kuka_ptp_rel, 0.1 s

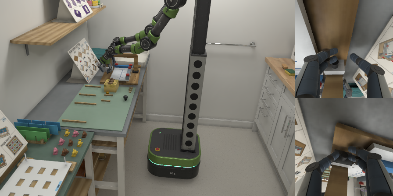R joints 9 26 46 60 -55 125, 637 -168 48, -7 48 -88, -90 -41 -15, 21, tips 0 -20 146, 12 18 147, -12 17 146. L joints -24 25 51 -16 -31 -136, 648 -46 49, 9 -27 -96, 99 7 8, 30, tips 0 24 145, 12 -23 147, -12 -23 146. Torso joints 816. Base. Camera 67 2134 949, 8 -88 -46, -99 -11 3

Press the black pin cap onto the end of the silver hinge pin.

R: GRIP(20.4)
R: SET_thumb({thumb_x 0.0, thumb_y 3.0, thumb_z 0.0})
R: SET_index({index_x 0.0, index_y -2.7, index_z -0.1})
R: SET_middle({middle_x 0.0, middle_y -3.8, middle_z -0.3})
L: GRIP(30.2)
